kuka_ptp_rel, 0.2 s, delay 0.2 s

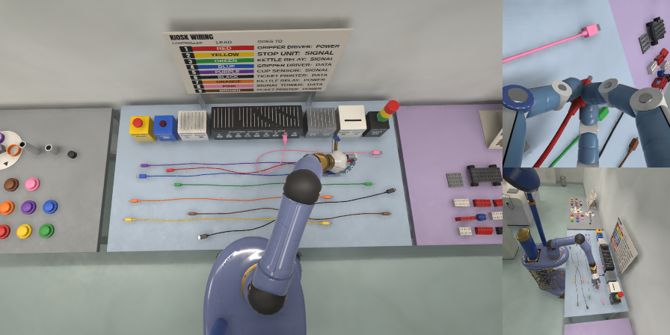R joints 18 52 -7 105 71 -40 36, 526 -378 83, 21 -80 -56, -77 -49 40, 4, tips 0 -12 145, 4 2 141, -10 9 145. Torso joints 589. Base. Camera 189 38 1264, 26 0 -97, -3 -100 0

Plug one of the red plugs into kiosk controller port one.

PTP_REL {A1 -3.67, A2 -2.33, A3 2.09, A4 6.25, A5 -5.37, A6 -3.78, A7 4.26}
GRIP(2.0)
SET_middle({middle_x 0.1, middle_y -1.0, middle_z -0.9})
